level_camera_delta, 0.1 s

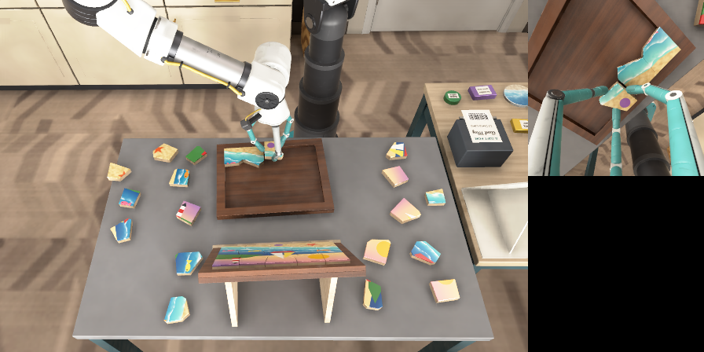R 7 866 667, 0 100 0, -23 0 97, 37, tips 0 -22 198, 21 14 199, -23 14 199. Base. Camera 1734, -1 83 56, 100 2 0

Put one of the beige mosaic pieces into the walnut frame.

R498505499500500500485t500505499i487496497m512495497 B500500500
